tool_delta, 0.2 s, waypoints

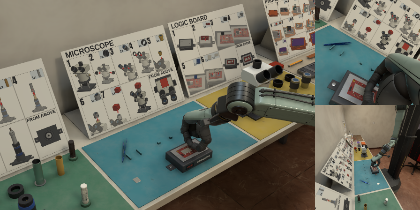R 118 742 932, -9 99 -6, -54 0 84, 0, tips 22 47 128, 25 62 131, 8 54 76, -14 52 68. Camera 790, 1 53 85, 100 -1 0

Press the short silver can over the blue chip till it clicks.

R538500495t500498499i499504498m500500505r500499504
